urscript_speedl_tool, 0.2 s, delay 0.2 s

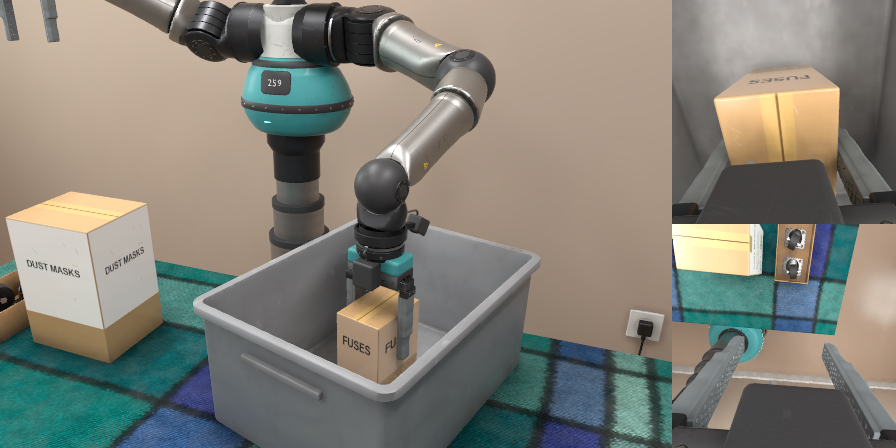R -505 77 1041, 0 100 0, -92 0 39, 80. L 56 469 723, 0 100 0, -78 0 63, 70. Camera 1284, 0 38 93, 100 1 0

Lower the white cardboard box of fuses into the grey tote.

speedl(in_tool([0.000, 0.000, 0.000, 0.00, 0.00, 0.00]), a=5) # right
rq_move(0) # right
speedl(in_tool([0.001, 0.001, 0.019, 0.00, 0.00, 0.00]), a=5) # left
rq_move(64) # left
